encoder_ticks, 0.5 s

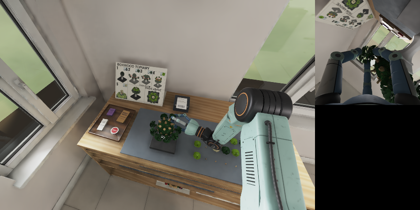R joints -2 60 110 113 84 90, 510 250 945, 36 93 -6, -93 36 -9, 30, tips 0 -24 147, 19 11 147, -20 11 146. Torso joints 323. Base. Head 15 48. Camera 44 230 1573, 65 17 -74, 26 -97 0
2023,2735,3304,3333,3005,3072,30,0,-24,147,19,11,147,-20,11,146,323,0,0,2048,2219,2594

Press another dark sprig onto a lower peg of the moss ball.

2021,2734,3312,3336,3008,3066,15,0,-16,144,14,4,144,-16,6,144,323,0,0,2048,2218,2594
